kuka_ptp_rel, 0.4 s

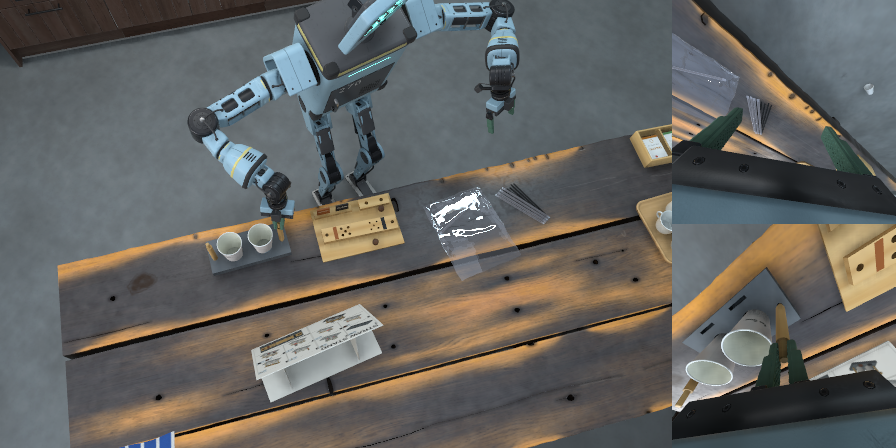R joints 68 90 -64 117 70 -72 67, 387 -502 932, 19 -16 -97, 58 81 -1, 11. L joints 65 75 -45 122 67 -86 57, 445 404 997, 33 9 -94, -26 96 -1, 110. Torso joints 471. Base. Camera 1168 -717 2741, -35 20 -92, 50 87 0

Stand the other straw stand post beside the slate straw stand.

R: PTP_REL {A1 -0.71, A2 0.02, A3 -0.57, A4 -0.13, A5 -0.70, A6 1.52, A7 0.42}
R: GRIP(7.2)
